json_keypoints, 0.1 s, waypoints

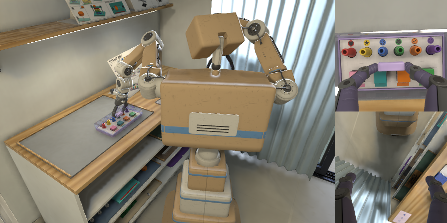R 406 -51 1080, 0 0 -100, 0 100 0, 126, tips 0 -74 146, 0 74 147. L 229 524 856, 14 30 -95, 91 -42 0, 44, tips 0 31 146, 0 -30 146. Base. Camera -878 71 1600, 84 12 -54, 13 -99 -2
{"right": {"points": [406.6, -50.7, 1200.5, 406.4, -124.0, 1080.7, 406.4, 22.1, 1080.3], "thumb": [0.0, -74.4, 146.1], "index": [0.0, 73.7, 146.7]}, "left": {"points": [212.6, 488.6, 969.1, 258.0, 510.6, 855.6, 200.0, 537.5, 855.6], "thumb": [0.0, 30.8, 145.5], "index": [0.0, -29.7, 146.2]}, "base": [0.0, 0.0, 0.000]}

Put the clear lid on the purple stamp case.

{"right": {"points": [406.3, -51.3, 1200.4, 406.2, -124.5, 1080.4, 406.2, 21.6, 1080.3], "index": [0.0, 73.6, 146.8]}, "left": {"points": [211.2, 489.4, 961.7, 250.8, 513.7, 848.3, 205.6, 534.6, 847.9], "thumb": [0.0, 13.5, 140.7], "index": [0.0, -4.6, 138.2]}, "base": [0.3, -0.4, 0.000]}
